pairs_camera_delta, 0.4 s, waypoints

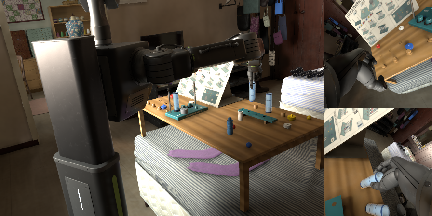R 443 -111 1326, 10 95 31, 34 -33 88, 21, tips 13 22 104, 21 55 105, 5 56 105, -8 33 50, -18 33 45. L -143 -120 1519, 10 94 31, -78 27 -56, 24, tips 13 -14 90, 13 -64 91, 5 -37 62, -8 -34 56, -18 -33 50. Base. Camera 698, -10 -94 -31

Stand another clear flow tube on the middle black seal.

R: position x=-112 y=-19 z=+7 rotation rx=-0.6 ry=-4.6 rz=-1.3 grip=-14 thumb thumb_x=+2 thumb_y=+22 thumb_z=-7 index index_x=-2 index_y=-12 index_z=-4 middle middle_x=+0 middle_y=-11 middle_z=-4 ring ring_x=+0 ring_y=+0 ring_z=-1 little little_x=+0 little_y=+1 little_z=-2 | L: position x=+0 y=+0 z=+0 grip=+1 thumb thumb_x=+0 thumb_y=+1 thumb_z=+0 index index_x=+0 index_y=+0 index_z=+0 middle middle_x=+0 middle_y=+0 middle_z=+0 ring ring_x=+0 ring_y=+0 ring_z=+0 little little_x=+0 little_y=+0 little_z=+0 | base forward=+0 left=+0 turn_left=+0.0
